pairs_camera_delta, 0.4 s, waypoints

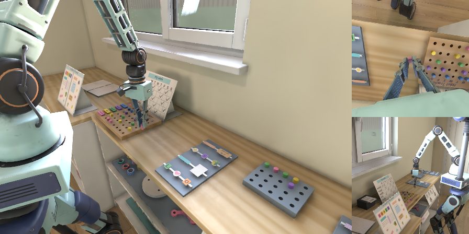R -144 24 862, 2 88 48, -89 -20 40, 14. Base. Camera 1281, -2 -88 -48

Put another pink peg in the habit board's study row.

position x=-109 y=-29 z=+56 rotation rx=-0.3 ry=-13.5 rz=-7.2 grip=-7 | base forward=+0 left=+0 turn_left=+0.0
